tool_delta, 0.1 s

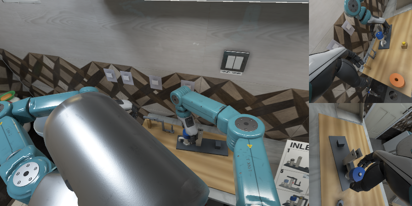R 88 734 472, -11 96 27, 36 29 -89, 54, tips 15 12 125, 24 81 125, 7 81 125. L -179 626 488, 0 100 0, -80 0 -59, 46, tips 15 -16 125, 24 -78 126, 7 -77 125. Base. Camera 848, -7 73 68, 100 9 0

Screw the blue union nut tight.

R500500500500500501486t500506500i500494500m500495500 Lt500500500m500501500 B500500500
